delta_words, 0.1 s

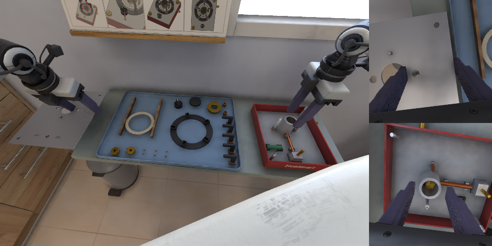R 376 422 360, 0 100 0, -8 0 -100, 56. L -351 428 394, 3 95 31, 99 0 -10, 81. Base. Head -20 52. Camera 518, 0 79 62, 100 0 0

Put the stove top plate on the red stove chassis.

R up 19 tipaway 0 L up 2 tipaway 0 close 10 B500500500 E500500
